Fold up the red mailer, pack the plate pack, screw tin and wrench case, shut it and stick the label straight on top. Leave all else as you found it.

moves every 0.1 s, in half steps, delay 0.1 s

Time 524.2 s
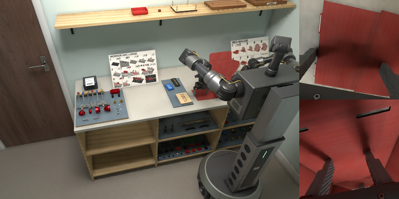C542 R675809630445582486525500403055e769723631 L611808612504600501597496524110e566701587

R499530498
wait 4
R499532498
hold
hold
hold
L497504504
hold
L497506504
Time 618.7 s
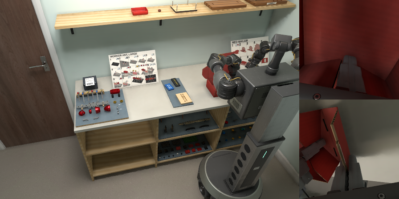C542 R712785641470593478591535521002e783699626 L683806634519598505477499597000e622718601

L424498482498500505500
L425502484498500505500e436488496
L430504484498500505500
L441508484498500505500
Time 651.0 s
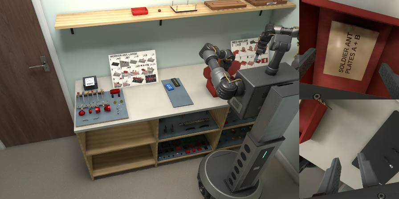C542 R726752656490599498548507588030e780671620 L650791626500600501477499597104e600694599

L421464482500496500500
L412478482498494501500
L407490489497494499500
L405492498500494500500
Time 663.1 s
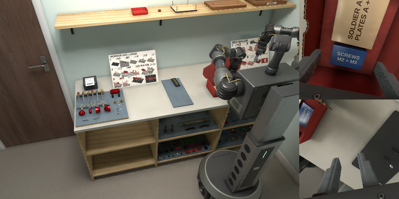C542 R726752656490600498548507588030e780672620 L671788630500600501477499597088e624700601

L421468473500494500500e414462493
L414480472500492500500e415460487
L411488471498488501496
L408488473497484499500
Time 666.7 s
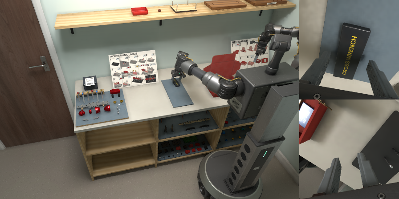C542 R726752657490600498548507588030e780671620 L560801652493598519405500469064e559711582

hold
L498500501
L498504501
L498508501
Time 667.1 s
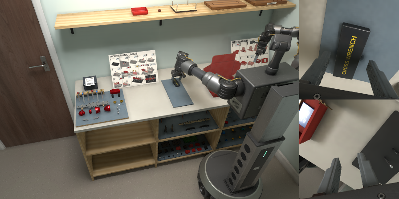C542 R726752656490600498548507588030e780671620 L559801652493598519405500469064e559711582

L498510501500500500496
L498510501
L499512503
L502512504
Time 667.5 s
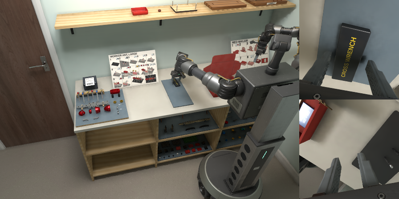C542 R726752656490600498548507588030e780671620 L559804653493598519405500469060e559713583

L502512504e505500504
L499510503
L498508501
L499506503
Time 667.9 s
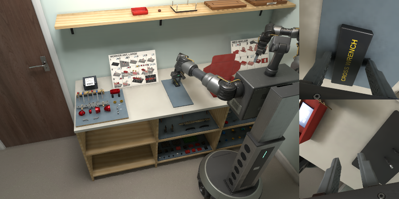C542 R726752657490599498548507588030e780673619 L559806653493598519405499469060e560714583

hold
L498502501
hold
hold
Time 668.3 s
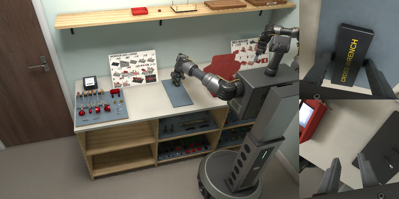C542 R726752656490600498548507588030e780672619 L559807654493598519405500469060e561714584

L502500499500500500468
hold
L500500500
hold
hold
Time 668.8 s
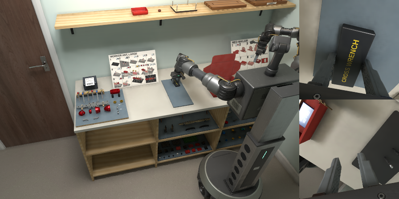C542 R726752656490600498548507588030e780672619 L559807654493598519405500469045e561714584

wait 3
L502488495
L504474491
L509458484502504499500
L519450476500508500500
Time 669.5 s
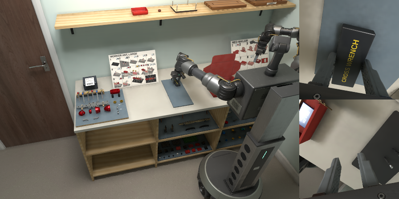C542 R726752657490600498548507588030e780672619 L560804653493598520405500470044e559713583

L526448468500514500500
L531454465500520500500
L533460461500524500500
L537466459499528498500
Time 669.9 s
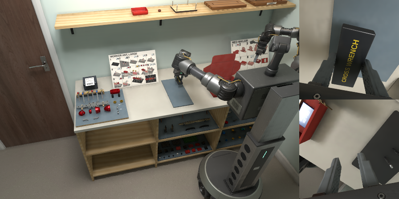C542 R726752656490600498548507588030e780672619 L565794646495598521402499481044e553705577

L540468457499530498500e480468477
L543472458497532499500
L543476458498534501500
L544480460500534500500
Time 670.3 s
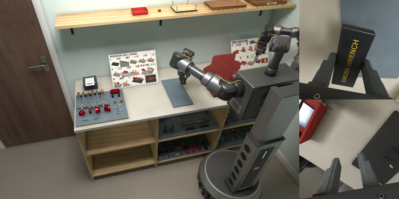C542 R726752656490600498548507588030e780672619 L573787637500598521400499503044e548699572

L547482461499534498500
L546484463499534498500
L550486466500534500500
L552490469500534500500
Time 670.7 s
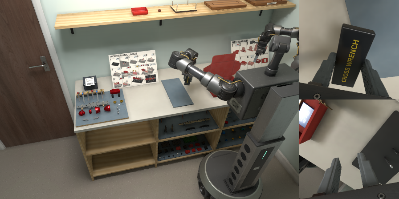C542 R726752656490600498548507588030e780672619 L583784629505598520404499528044e546696569

L549492473498532501500e507486505
L548492476499532498500
L550494475499534498500
L554494473500534500500
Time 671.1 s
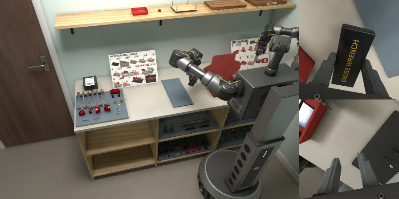C542 R726752657490600498548507588030e780672619 L593782624510598518413500549044e547693569

L552492474500534500500
L553490475500534500500
L552492478500532500500e520486516
L555496483500532500500
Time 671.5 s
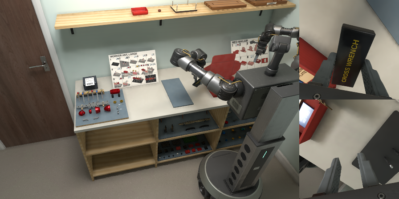C542 R726752656490600498548507588030e780672619 L604781618514598516428499569044e549692571

L559496490499532498500
L567496497499530498500
L572498506500528500500
L577498512500528500500
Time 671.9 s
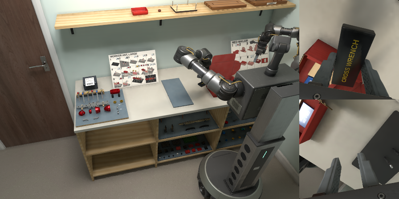C542 R726752656490600498548507588030e780672619 L619780617517598511447500585044e558691579

L583498518500528500500e567492547
L584498524500528500500
L585504526500524500500
L585514526500522500500
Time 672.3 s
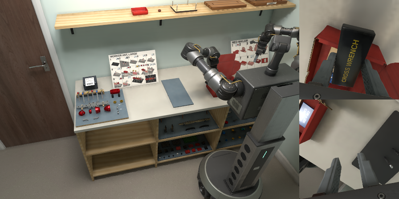C542 R726752656490600498548507588030e780672619 L637780621519598507465500594044e573690589

L577526524500518500500
L568534524502514499500
L558546523502510499500
L550554520502508499500e556536524
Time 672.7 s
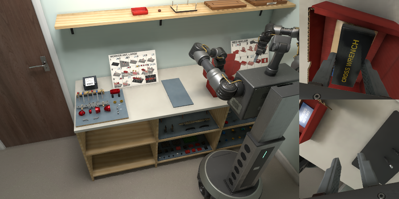C542 R726752656490600498548507588030e780672619 L652787626520598505476500597044e587696596

L536560512
L524560507
L511548503
L501534502
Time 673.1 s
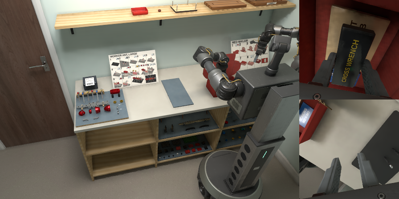C542 R726752657490600498548507588030e780672619 L658798628520598505478500597044e594703599

L499518498
hold
hold
L500500500
L500504500
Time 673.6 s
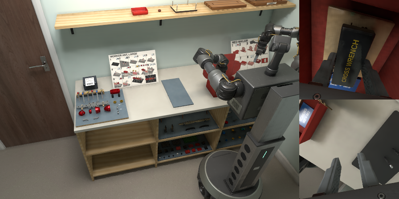C542 R726752656490600498548507588030e780672619 L658802628520598505478500597044e594706599

L498510501
L498512501
L500512500
L500510500
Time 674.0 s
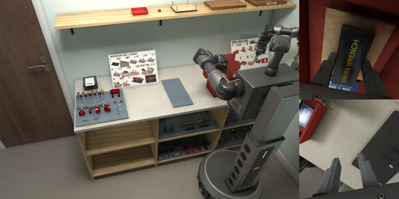C542 R726752656490600498548507588030e780672619 L657804629520598505478500597044e595708599

L500510500
L500510500
L500500500
hold
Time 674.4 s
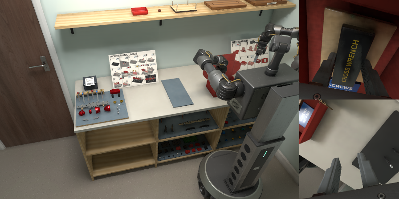C542 R726752656490600498548507588030e780672619 L657805629520598505478499597044e595709599

hold
hold
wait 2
L500500500500500500515
L500500500498500501514
